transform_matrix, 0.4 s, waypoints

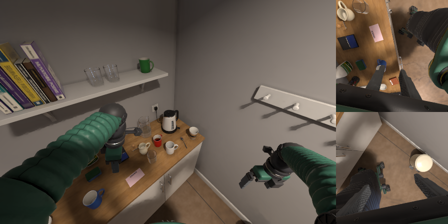R 324 -408 339, 0 0 -100, 0 -100 0, 110. L 355 216 469, -7 22 -97, -97 -25 1, 37. Base. Head 0 38. Camera 119 -1 931, 79 0 -61, 0 -100 0
right matrix: 1.000 0.000 -0.002 0.324 0.000 -1.000 0.002 -0.408 -0.002 -0.002 -1.000 0.339; gripper: 0.110
left matrix: 0.245 -0.967 -0.069 0.355 -0.942 -0.254 0.217 0.216 -0.227 0.012 -0.974 0.469; gripper: 0.037
base: 0.000 0.000 0.000
head: 0.002 0.658

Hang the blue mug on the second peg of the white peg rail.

right matrix: 1.000 0.000 -0.002 0.324 0.000 -1.000 0.001 -0.408 -0.002 -0.001 -1.000 0.339
left matrix: 0.374 -0.916 -0.144 0.359 -0.861 -0.401 0.314 0.284 -0.345 0.006 -0.938 0.390; gripper: 0.052
head: 0.000 0.658
